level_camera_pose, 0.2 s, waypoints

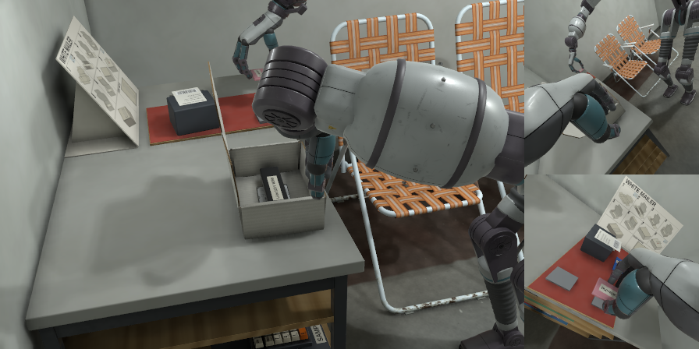R -44 564 1572, 0 100 0, -98 0 -21, 39, tips 21 28 153, 30 87 154, 6 88 154. L 65 472 787, 2 100 9, -17 9 -98, 33, tips 22 -31 153, 30 -85 155, 6 -85 154. Base. Camera 1470, -3 50 86, 100 6 0
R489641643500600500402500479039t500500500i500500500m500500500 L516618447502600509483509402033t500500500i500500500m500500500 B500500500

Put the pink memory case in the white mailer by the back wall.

R490636634500600500402500478024t501513497i501492499m500496499 Lt499500500m500499500
